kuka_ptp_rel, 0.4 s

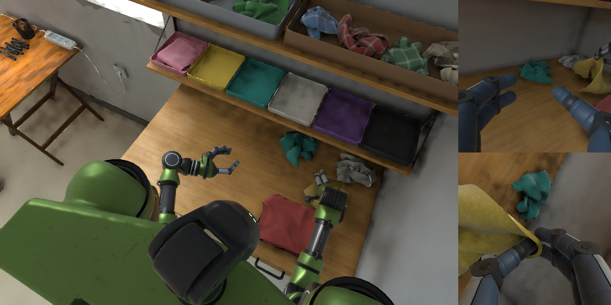R joints -3 3 101 -4 -79 -38, 633 -153 934, 77 39 -51, 26 54 80, 0, tips 0 -6 147, 12 9 147, -12 9 148. L joints 26 -10 106 80 -98 14, 519 193 1000, 84 -48 -25, -50 -87 0, 42, tips 0 30 145, 12 -29 147, -12 -29 146. Torso joints 687. Base. Camera 4 -51 2017, 45 22 -86, 46 -89 1

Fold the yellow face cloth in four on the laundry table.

R: PTP_REL {A1 -3.94, A2 -2.11, A3 9.09, A4 -0.58, A5 -1.82, A6 6.98}
L: GRIP(42.2)
